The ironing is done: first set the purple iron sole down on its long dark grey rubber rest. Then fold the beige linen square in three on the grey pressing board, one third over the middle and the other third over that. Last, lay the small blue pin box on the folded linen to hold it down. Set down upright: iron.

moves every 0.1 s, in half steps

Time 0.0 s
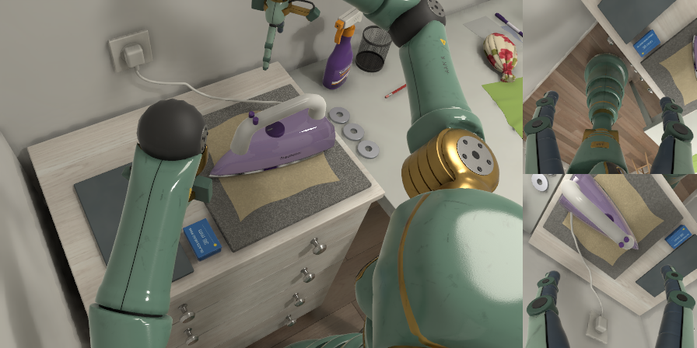C555 R513634408500600500474500403083t500451596i500549597e570618406 L484635323500600500526500597083t500550596i500451597e482617265

R502498496t500501500i500499500 L502498496
R502498496500502500500t500509500i500488500
R502500498500506500500t500512502i500490503
R502504498502516502500t500522503i500467502 L502500498
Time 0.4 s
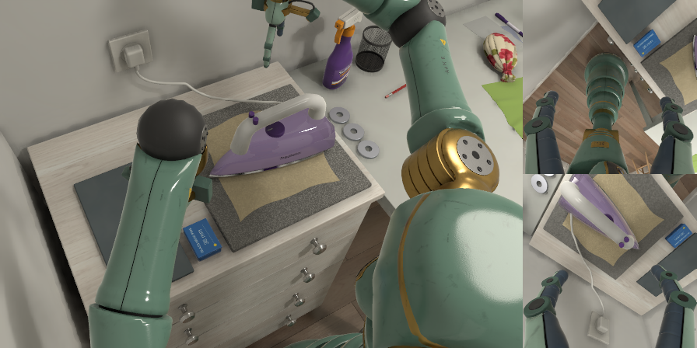C555 R513635408500600500471500404069t500460598i500540598e571618406 L484635323500600500526500597083t500550596i500451597e482617265

R504508496502526502500t500502499i500498499
R506514496502542502500i500504497
R508520496502558504500t500493498i500510497
R508524494502570506500t500501500i500501499
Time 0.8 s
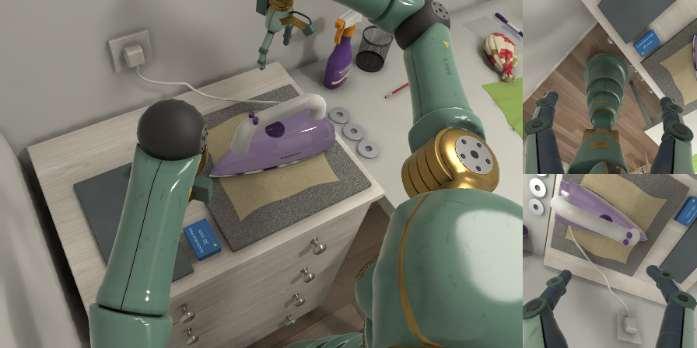C555 R514638408498600502440500420065t500461597i500537597e573620406 L484635323500600499526500597083t500550596i500451597e482617266

R508526494504574506500t500521499i500468494
R508526496504576504500t500501499i500501499
R508526496502576504500
R508526496502576506500t500489499i500517500
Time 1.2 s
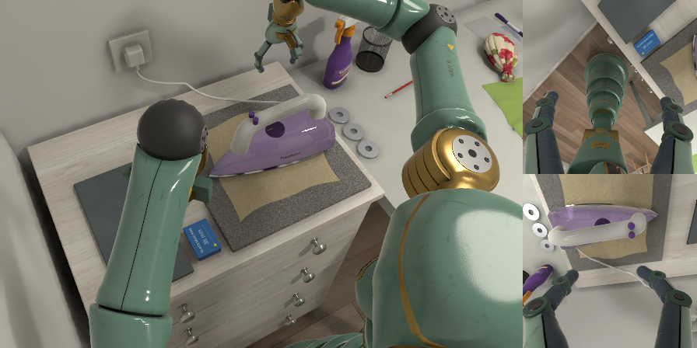C555 R515644408497600505409499458050t500467597i500528597e576622406 L484635323500600499526500597083t500550596i500451597e482617266

R508526494504576506500
R508524494504576504500
R508524494502576504500
R506526494502574506500
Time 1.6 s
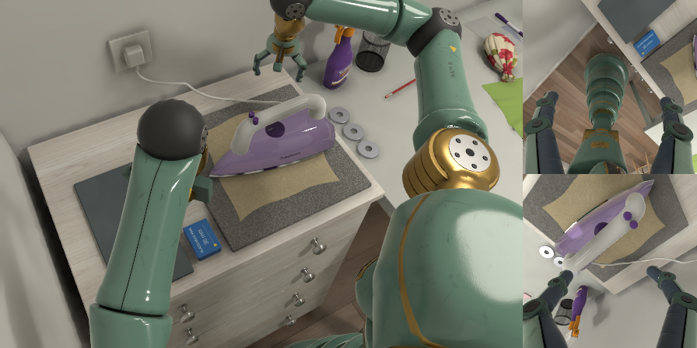C555 R517650407498600509402496519063t500462596i500537597e579623406 L484635323500600499526500597083t500550596i500451597e482617266

R506526496504576506500
R508526496504576504500
R508526496504576504500
R508524496502570504500
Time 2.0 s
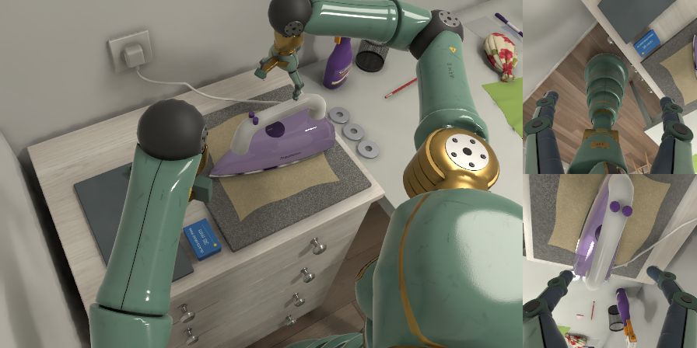C555 R518656407500599513422492562064t500462596i500537597e580624406 L484635323500600499526500597083t500550596i500451597e482617266

R506520496502560504500
R504514496502544504500
R504508496502526502500
R504502496502514502500
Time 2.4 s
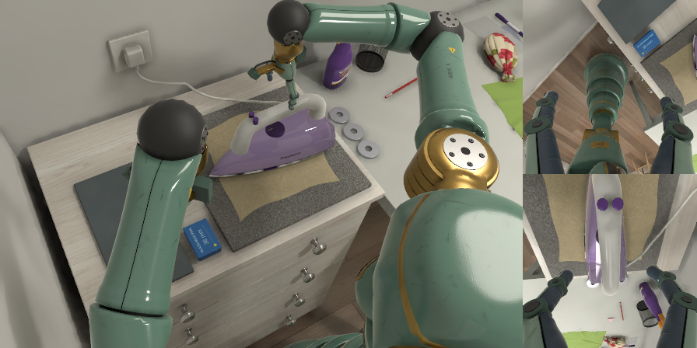C555 R519659407502599513448490585064t500462596i500537596e580625406 L484635323500600499526500597083t500550596i500451597e482617266

R502500496500508502500
R502498498500504500500
R502498498
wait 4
R502496496
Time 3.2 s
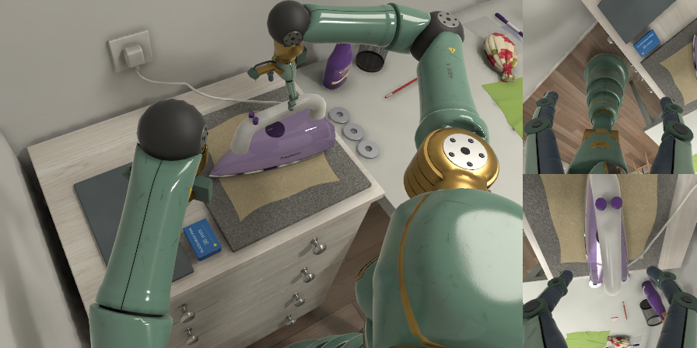C555 R519659407503599513450490586064t500462596i500537596e580625406 L484635323500600499526500597083t500550596i500451597e482617266

hold
hold
R502500496t500501500i500498500
R502510498t500507500i500494500
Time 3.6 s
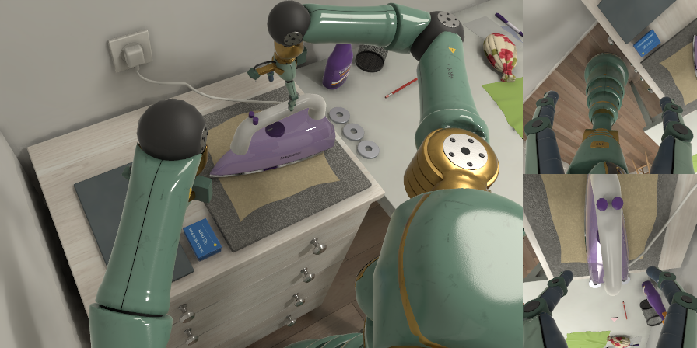C555 R519660406503599513450490586062t500463596i500536596e580625406 L484635323500600499526500597083t500550596i500451597e482617266

R502526500t500506500
R502548504t500504500i500494500
R502564506t500501500i500496500
R502570508
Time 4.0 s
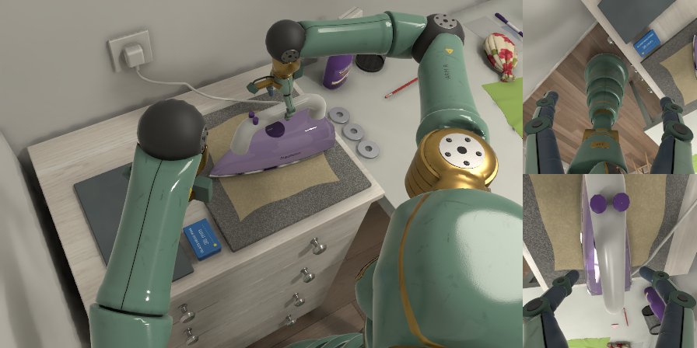C555 R519671408503599513450490586051t500468596i500530596e581626406 L484635323500600499526500597083t500550596i500451597e482617266

R502566508500502502500t500497500i500498500
R500548504t500510500i500481497
R500528502t500504500i500499500
R502512500t500514499i500482497
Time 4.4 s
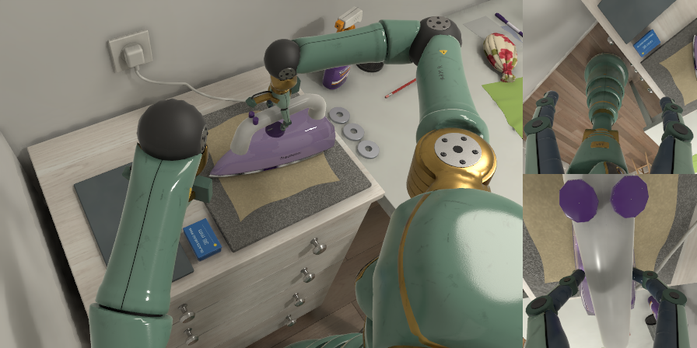C555 R519680409502599513451489587037t500473596i500521596e581627406 L484635323500600499526500597083t500550596i500451597e482617266

R502502498t500498500i500508501
Ri500507501
Rt500504500i500497501
Rt500505500i500495500
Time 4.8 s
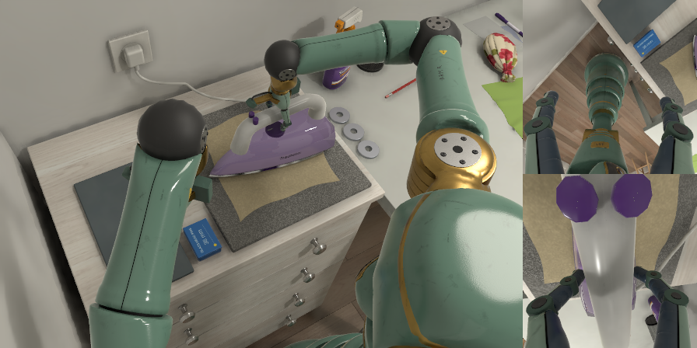C555 R519680409502599513451489587035t500476596i500522597e581627406 L484635323500600499526500597083t500550596i500451597e482617266

Rt500505500i500495500
Rt500505500i500495500
Rt500505500i500495500
Rt500505500
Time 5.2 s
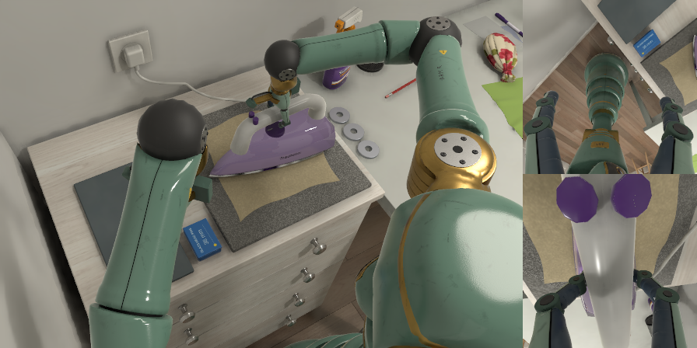C555 R519680409502599513451489587022t500482596i500515597e581627406 L484635323500600499526500597083t500550596i500451597e482617266

Rt500505500i500495500
Rt500505500i500495500
Rt500505500i500495500
Rt500505500i500495500
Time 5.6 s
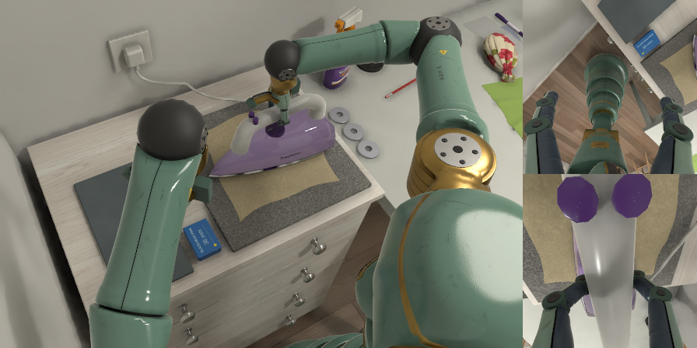C555 R519680409502599513451489587013t500487596i500511597e581627406 L484635323500600499526500597083t500550596i500451597e482617266

Rt500505500i500495500
Rt500501499i500498499
Rt500516492i500477486
Rt500528479i500464464
R502496498t500533469i500463449
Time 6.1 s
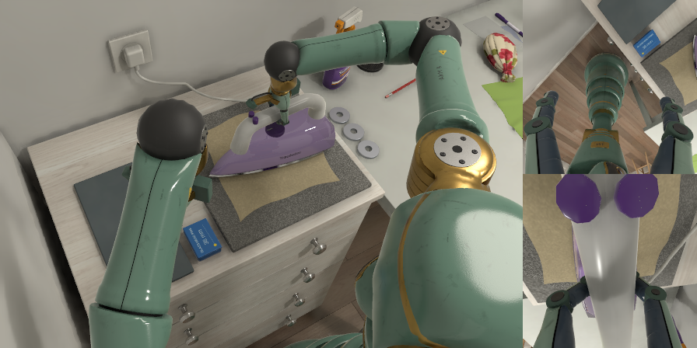C555 R519681409502599513451490587002t500493595i500505595e581627406 L484635323500600499526500597083t500550596i500451597e482617266

R500482498t500529472i500465453
R502464496t500526476i500467459
R502450494t500525478i500467462
R502444496
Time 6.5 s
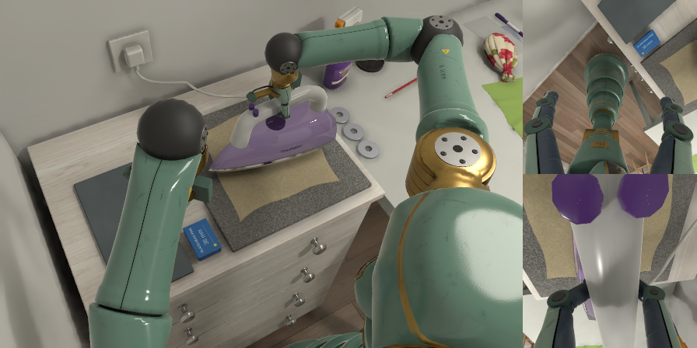C555 R519675409502599513451489587000t500496592i500502592e581627406 L484635323500600500526500597083t500550596i500451597e482617265

R502440496
R500452496i500467461
R500472496
hold
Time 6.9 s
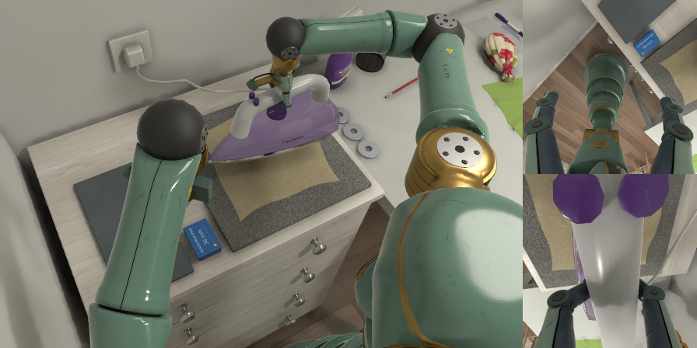C555 R519669409502599513451489587000t500496592i500502592e581626406 L484635323500600499526500597083t500550596i500451597e482617265

hold
hold
R500492494500498500500
R496492492500496500500 L502498496
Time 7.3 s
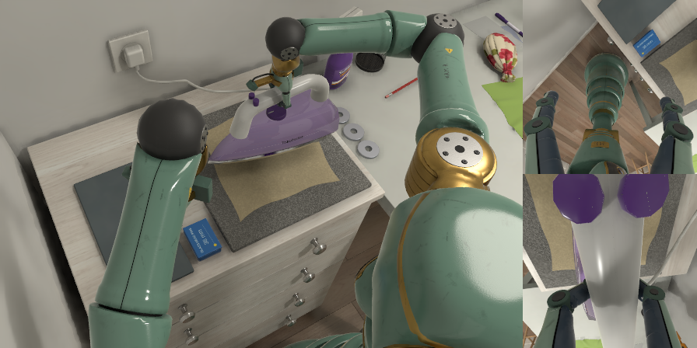C555 R519669409502599513451490586000t500496592i500502592e581626406 L484635323500600499526500597083t500550596i500451597e482617265

R490490488500492500500
R482490484502488500500
R468492476502478500500
R456492468500470500500
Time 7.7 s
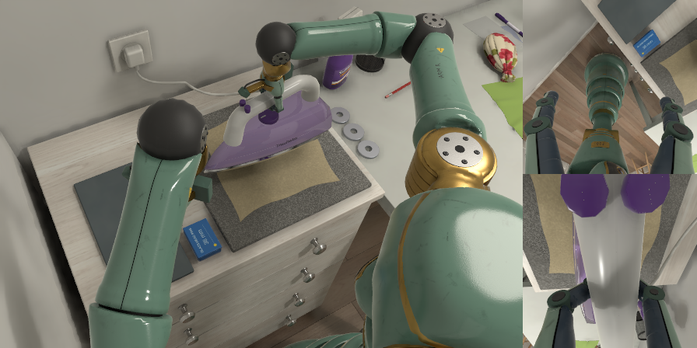C555 R513669405501599514440489579000t500496592i500502592e577626407 L484635323500600499526500597083t500550596i500451597e482617265

R448492462500466500500
R444494460500464500500
R444494460500462500500e440498498
R444492460500462502500e440496494
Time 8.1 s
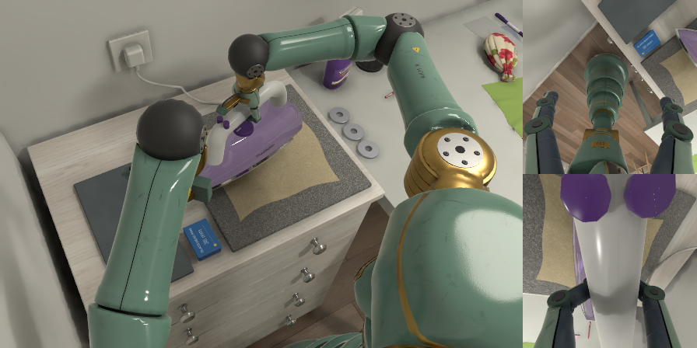C555 R501670398497599513421490560000t500496592i500502592e565627407 L484635323500600499526500597083t500550596i500451597e482617265

R444490460500462502500e436500490
R444492458500462500500e438504488
R444494458500462500500e440500486
R444492460500462502500e438498482
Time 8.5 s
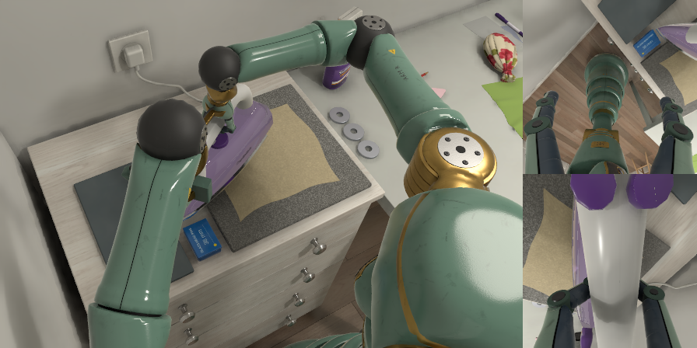C555 R488670389494599512407490537000t500496592i500502592e553627404 L484635323500600499526500597083t500550596i500451597e482617265

R444490460500462502500e442502480
R444492460500462500500e440502476
R444492460502462500500e438500472
R444492460502462500500e442500470
